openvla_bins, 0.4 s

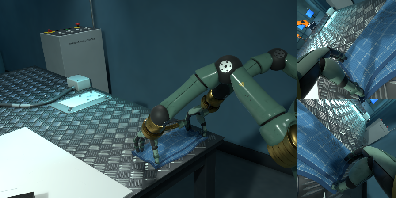R 170 114 1096, 6 92 38, -63 -26 73, 61, tips 12 1 104, 18 74 106, 3 76 105. L -1 177 967, 6 92 38, 58 28 -77, 80, tips 13 8 104, 18 -83 105, 4 -86 105. Camera 1344, -7 -93 -37

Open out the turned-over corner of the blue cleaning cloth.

124 128 133 123 129 124 149 128 130 128 128 124 128 128 124 128 138 109 132 133 177 148 249 128 127 128 128 126 128 128 129 128
